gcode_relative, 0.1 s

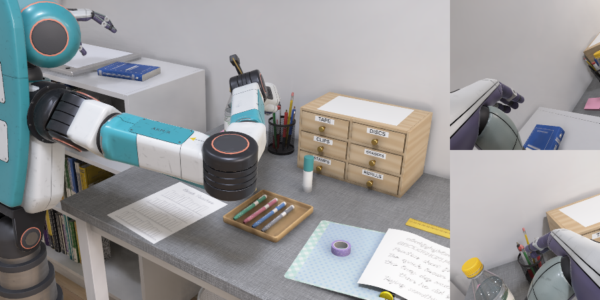R 579 -273 196, 35 74 -57, 90 -43 -1, 93, tips 15 -10 122, 23 104 119, 7 105 123, -8 31 78, -18 32 70. L 498 243 312, 43 -25 -86, -75 43 -50, 93, tips 15 10 122, 21 -103 119, 4 -105 123, -13 -106 119, -28 -102 98. Camera -519 -1036 646, 72 56 -41, 61 -79 -1

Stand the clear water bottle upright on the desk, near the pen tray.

T1 G91 G1 X4.7 Y10.5 Z-11.8 A0.6 B-1.0 C-1.0 S93.1
